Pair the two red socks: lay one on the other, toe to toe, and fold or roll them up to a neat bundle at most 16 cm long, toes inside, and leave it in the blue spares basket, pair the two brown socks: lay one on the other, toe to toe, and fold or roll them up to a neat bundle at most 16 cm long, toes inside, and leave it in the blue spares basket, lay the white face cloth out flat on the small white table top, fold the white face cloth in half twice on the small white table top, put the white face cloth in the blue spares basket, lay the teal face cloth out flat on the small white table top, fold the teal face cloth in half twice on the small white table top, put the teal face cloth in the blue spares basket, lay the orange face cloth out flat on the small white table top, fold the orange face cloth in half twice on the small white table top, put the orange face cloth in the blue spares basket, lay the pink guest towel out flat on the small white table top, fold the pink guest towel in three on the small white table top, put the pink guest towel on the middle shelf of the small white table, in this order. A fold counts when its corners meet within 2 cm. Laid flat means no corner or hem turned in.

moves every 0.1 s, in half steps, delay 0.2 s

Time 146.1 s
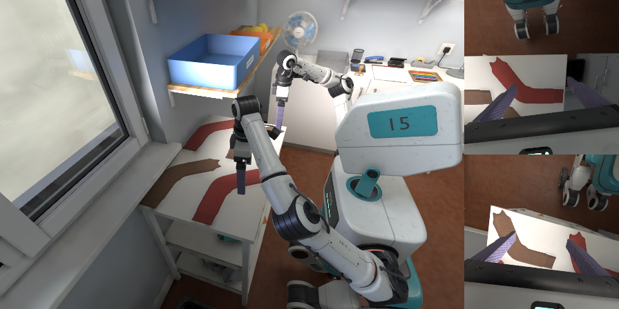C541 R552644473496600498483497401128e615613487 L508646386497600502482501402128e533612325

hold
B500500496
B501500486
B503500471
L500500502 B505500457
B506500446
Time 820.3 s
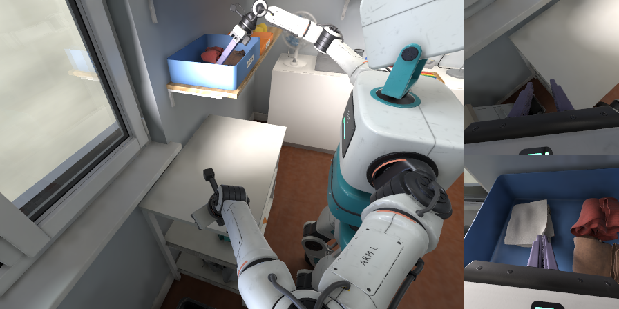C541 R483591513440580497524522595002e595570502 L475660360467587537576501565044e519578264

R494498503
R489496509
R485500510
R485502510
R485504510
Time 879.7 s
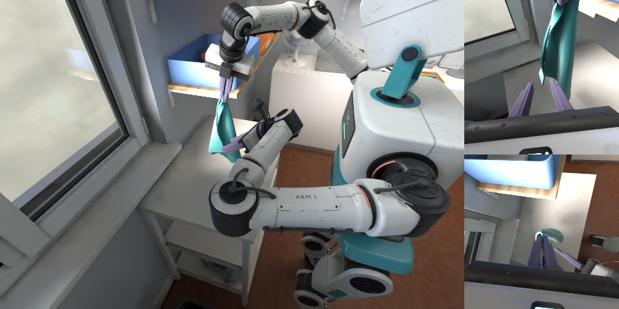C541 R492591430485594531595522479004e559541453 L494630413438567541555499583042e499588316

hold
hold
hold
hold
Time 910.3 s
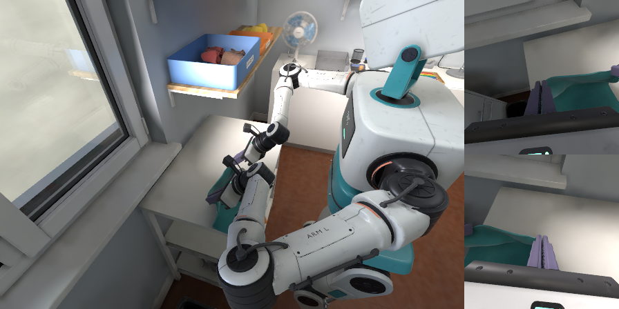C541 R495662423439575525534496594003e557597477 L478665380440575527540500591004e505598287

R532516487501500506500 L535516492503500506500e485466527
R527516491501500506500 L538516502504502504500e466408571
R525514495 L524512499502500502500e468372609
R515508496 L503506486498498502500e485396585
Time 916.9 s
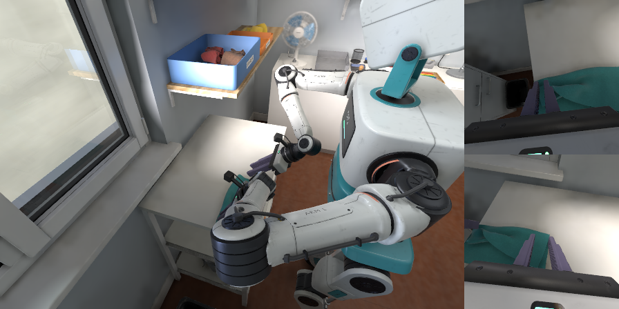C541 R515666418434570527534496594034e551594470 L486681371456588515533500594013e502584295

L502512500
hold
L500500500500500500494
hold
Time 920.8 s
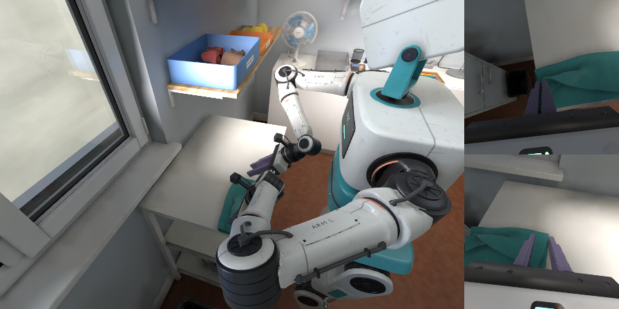C541 R515666418434570527534496594034e551595470 L495677365464593512534500594000e504584288

L475508509499500494500
L483510506499500494500
L487508505498500496500
L494506503
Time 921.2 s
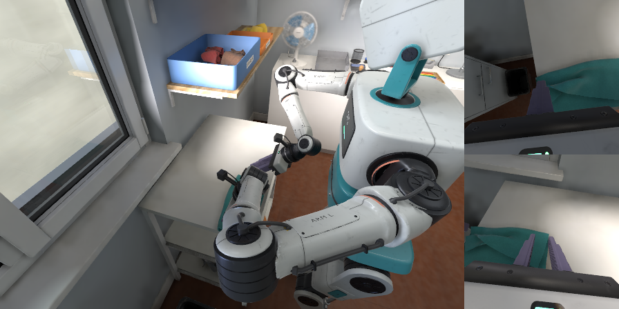C541 R515666418434570527534496594034e551595470 L489678367469595510534501594000e504583290

hold
hold
hold
L498504502500500498500
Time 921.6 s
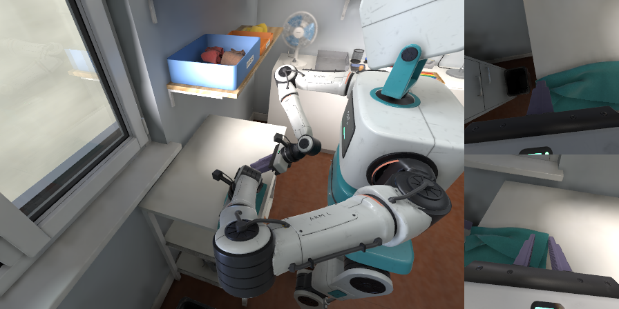C541 R515666418434570527534496594034e551595470 L487679368471595510534501594000e503583291

L496510504498500498500
L495514506498500498500
L496518504498500496500
L498518502
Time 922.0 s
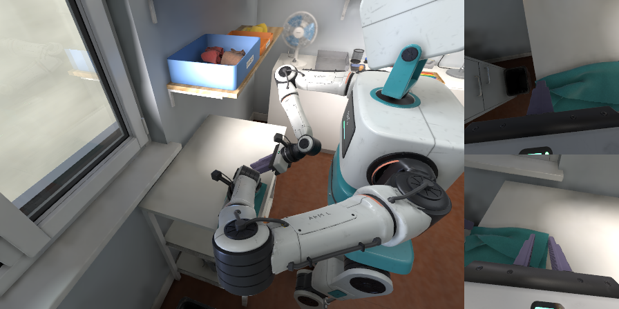C541 R515666418434570527534496594034e551595470 L487681369472596509534501594000e503584292

L500518502
L504520500
L508518499
L511510495
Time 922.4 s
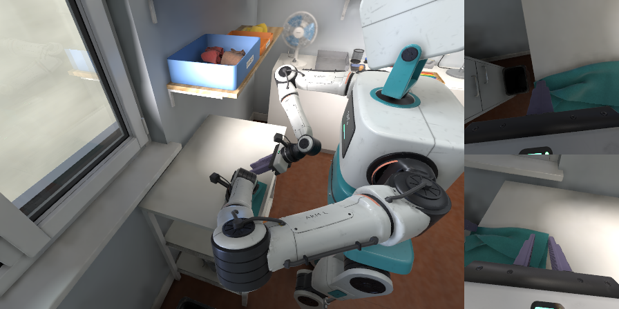C541 R515666418434570527534496594034e551595470 L486685369474596509534501594000e502586294

L515502492500500498500e500496496
L517498490
L517496490500500500500
L515494490
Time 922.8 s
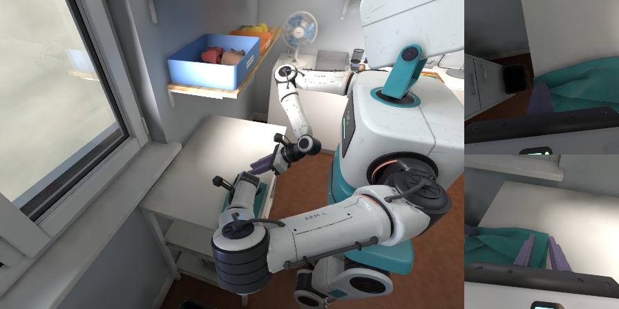C541 R515666418434570527534496594034e551594470 L489687368475596509534501594000e502587294

L515492490
L515492490
L513494489
L513494489
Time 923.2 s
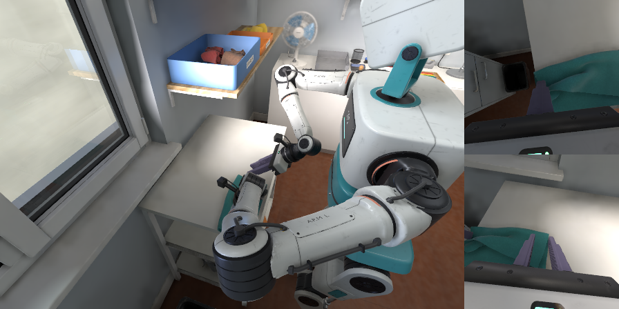C541 R515666418434570527534496594034e551594470 L493685366474596509534501594000e503586291

L515494490
L515496490
L515498490
L517498488
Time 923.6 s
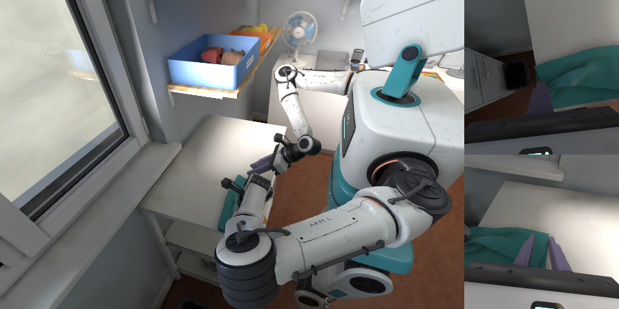C541 R515666418434570527534496594034e551594470 L496684363474596509534501594000e504586289

L517498488e503492492
L515500490e502496496
L515500492
L517500490
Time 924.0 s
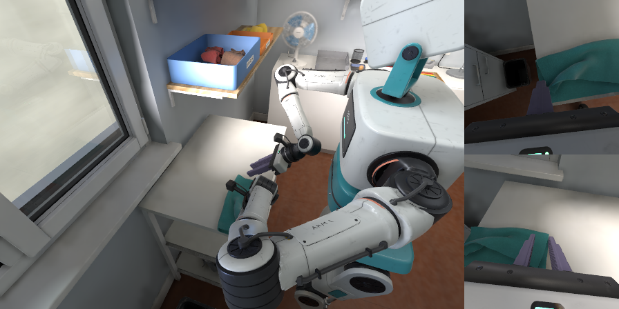C541 R515666418434570527534496594034e551594470 L499683361474596509534501594000e505586286

L515498488
L515500488
L515502490
L517500492
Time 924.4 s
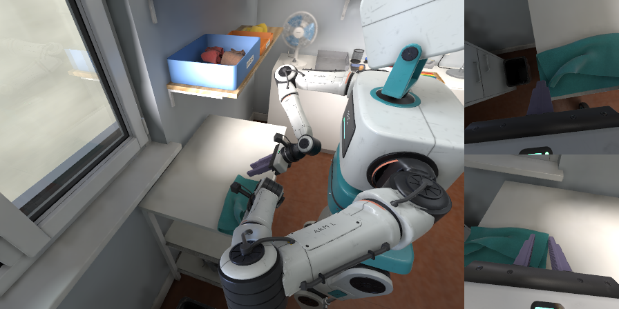C541 R515666418434570527534496594034e551594470 L503683358474596509534501594000e506586284

L517498490
L515496490
L513494491
L511492495
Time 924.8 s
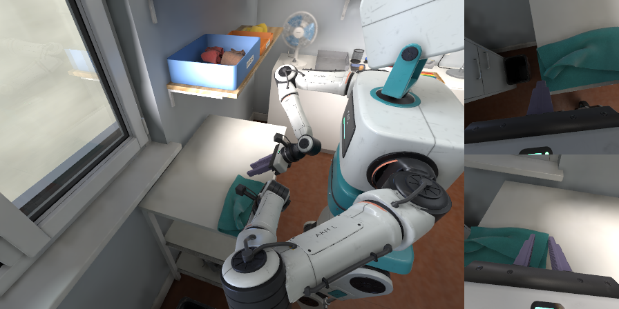C541 R515666418434570527534496594034e551594470 L506683356474596509534501594000e507587282

L508494497
hold
hold
hold
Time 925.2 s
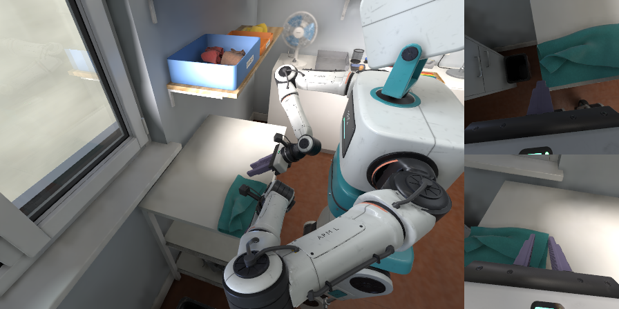C541 R515666418434570527534496594034e551594470 L508682355474596509534501594000e507587281

L496494502500508496514
L489488505503516492516
L483486506503520490500
L481484508501526488524e515488475
L479486510501528486500e512490481
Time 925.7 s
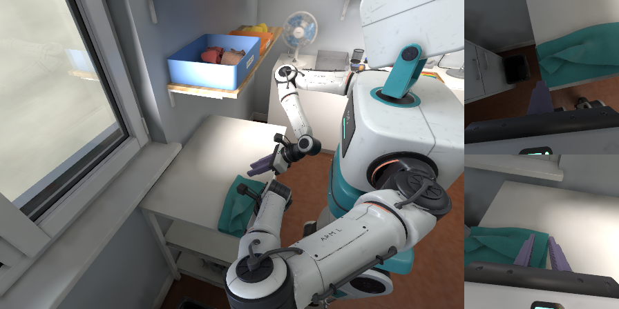C541 R515666418434570527534496594034e551594470 L507681355478597511539499592000e509585278

L479492510501528486504
L479498512501530486500
L481502512501530486504
L481504510501528488500
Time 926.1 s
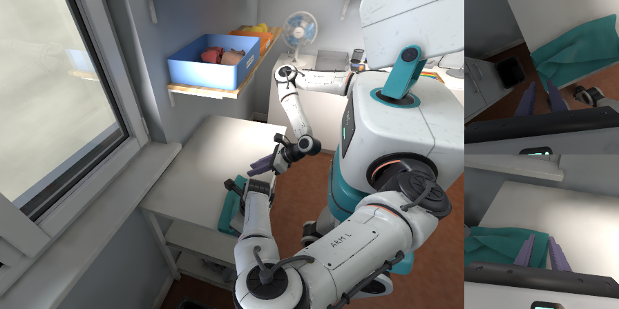C541 R515666418434570527534496594034e551595470 L503678357490598515556493582028e511582275

L483506508499528488500
L483510508497528488500
L483516508495524489500
L489522505497514494500
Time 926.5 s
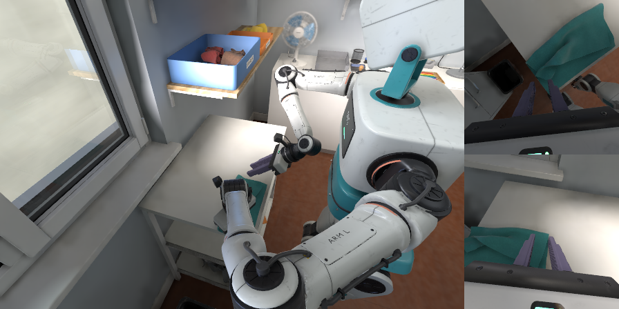C541 R515666418434570527534496594034e551595470 L499679360503599516572487568032e509582278

L496526504500504498505
L498530502
L498532502
L498526500
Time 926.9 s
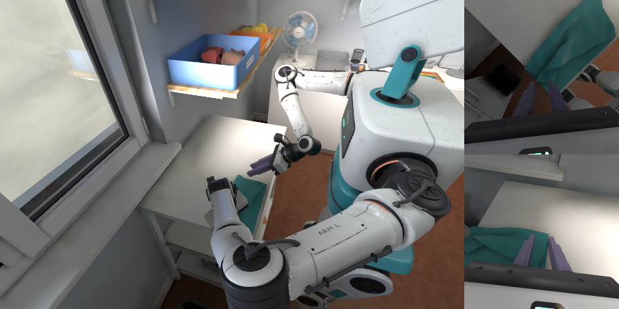C541 R515666418434570527534496594034e551595470 L497683361511599513578483560032e507584283

L500518500500500502497
L500508500
hold
hold
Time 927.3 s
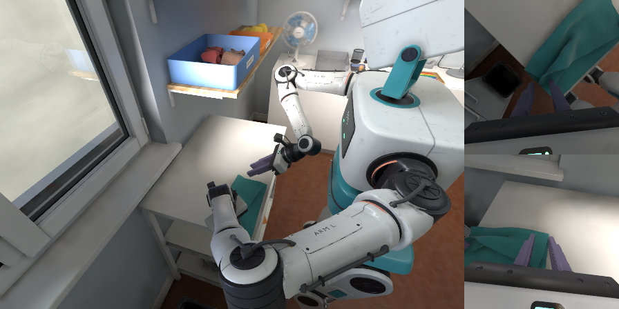C541 R515666418434570527534496594034e551595470 L497689361510599513579484560037e506587284

hold
hold
hold
L500500498500500500492
hold
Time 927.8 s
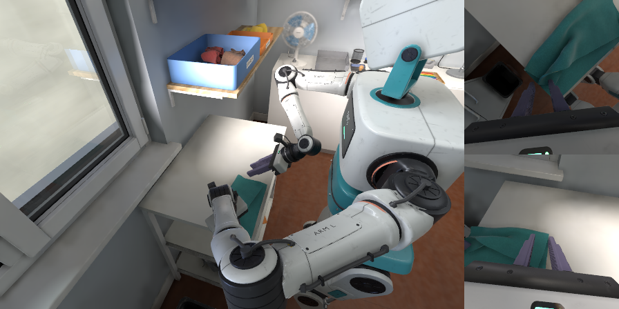C541 R515666418434570527534496594034e551595470 L497689361510599513579484560034e506587284

hold
hold
L502502502500500500492
L506502505
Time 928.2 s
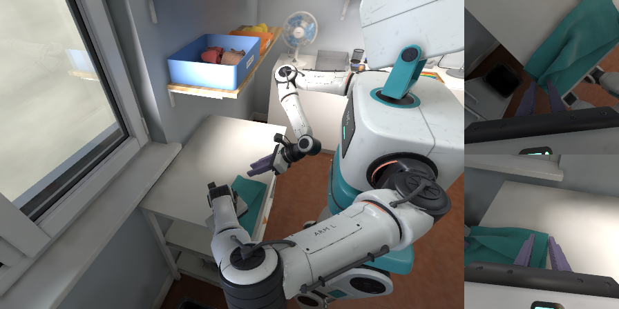C541 R515666418434570527534496594034e551595470 L497689361510599513579484560026e506587284

L508500505500500500494
L510500505
L508498505500500500497
L506498505
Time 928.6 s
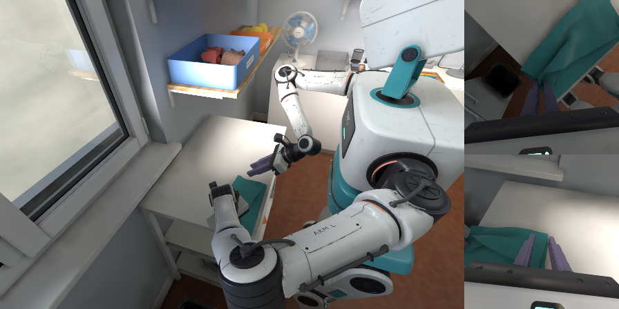C541 R515666418434570527534496594034e551595470 L498689362510599513578484560012e506587284

L506498505500500500497e497490510
L506500505e497494506
L504498504
L504500504
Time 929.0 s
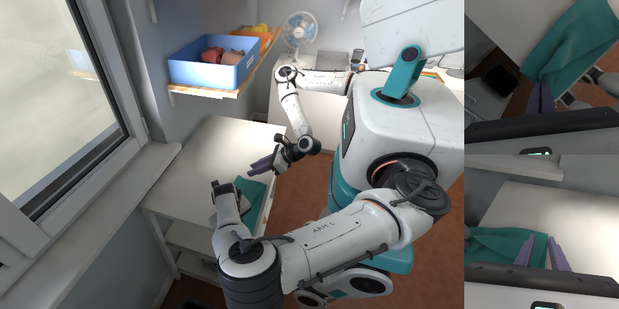C541 R515666418434570527534496594034e551595470 L499689363510599513579484560003e505586285

L504500504
L506500505
L504500502
hold
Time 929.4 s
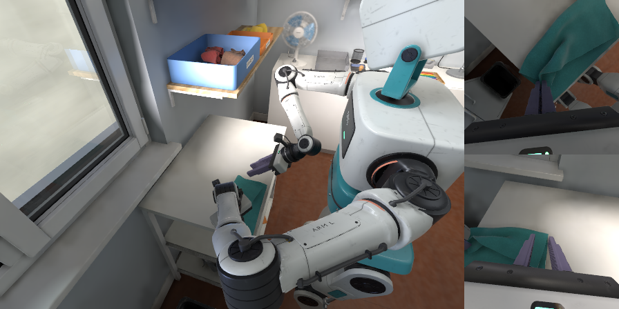C541 R515666418434570527534496594034e551595470 L500689364510599513578484560003e505586286

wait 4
R504504500499500494495 L500494502498508500500
R508510499497500488487 L500488502498516502500
R510514497494500483500 L500484502498520504500
R513518495492500481487 L502482498495524506500
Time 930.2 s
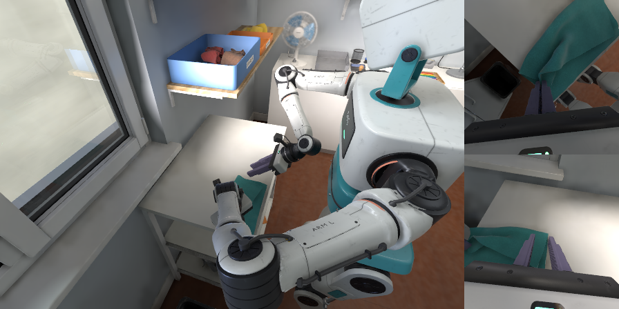C541 R515666418436573526534496594034e552594471 L500688364510599512581485557003e505586287

R512516497494500481500 L502482496495528506500
R512514497494500481500 L500486496497530506500
R508510497495500487500 L502492498499532506500
R506508499497500492497 L502496498501532506500
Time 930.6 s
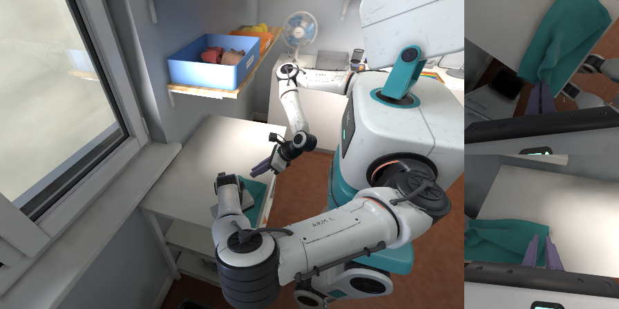C541 R517669417446581523533496594016e554594473 L501685363508599508590489543003e504584288

R506508497497500492500 L502498498501532506500
R506508499497500492500 L502496498501530508500e500486504
R506510499497500492500 L506494497499522514500
R508512497497500490497 L511494493496514518500
